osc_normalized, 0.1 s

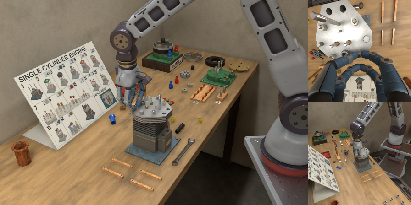R 779 -193 186, -5 -7 -100, 63 77 -8, 6, tips 16 -11 145, 18 11 145, -18 4 144, -18 -4 145. Base. Camera 755 752 761, -5 -85 -52, -100 6 0

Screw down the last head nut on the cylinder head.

[-0.001, -0.004, 0.000, 0.002, -0.002, -0.098, 1.00, 0.000, 0.000, 0.000, 0.000, 0.000, 0.000, 0.000, 0.000, 0.000, 0.000, 0.000, 0.000, 0.000, 0.000, 0.000]
